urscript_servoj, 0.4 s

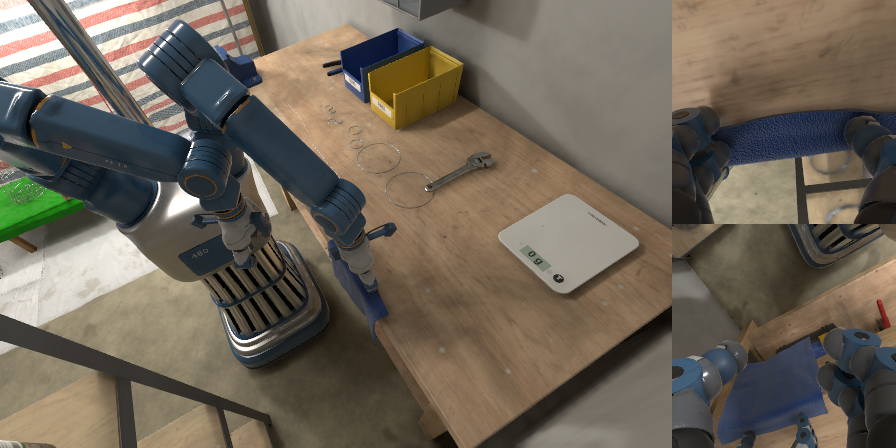R joints -32 44 13 99 -29 56 -85, 382 119 102, 0 0 -100, -84 54 0, 50, tips 0 -37 116, 15 36 117, -15 36 118. L joints -24 50 -53 95 17 44 146, 502 302 24, -1 11 -99, 99 -13 -3, 84, tips 0 54 116, 15 -53 117, -15 -52 118. Torso joints 161. Camera 825 170 642, -58 18 -80, 47 87 -14
servoj([-0.5647, 0.7677, 0.2242, 1.7261, -0.5062, 0.9774, -1.4758]) # right
rq_move(143) # right
set_thumb([0.000, -0.037, 0.116]) # right
set_index([0.015, 0.036, 0.117]) # right
set_middle([-0.015, 0.036, 0.118]) # right
servoj([-0.4194, 0.8733, -0.9193, 1.6533, 0.3029, 0.7726, 2.5555]) # left
rq_move(69) # left
set_thumb([0.000, 0.054, 0.116]) # left
set_index([0.015, -0.053, 0.117]) # left
set_middle([-0.015, -0.052, 0.118]) # left
set_torso([0.161])

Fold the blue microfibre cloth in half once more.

servoj([-0.5645, 0.7691, 0.2242, 1.7237, -0.5059, 0.9787, -1.4767]) # right
rq_move(142) # right
set_middle([-0.015, 0.037, 0.118]) # right
servoj([-0.4137, 0.8823, -0.9161, 1.6485, 0.3020, 0.7772, 2.5540]) # left
rq_move(74) # left
set_thumb([0.000, 0.052, 0.116]) # left
set_middle([-0.015, -0.051, 0.117]) # left
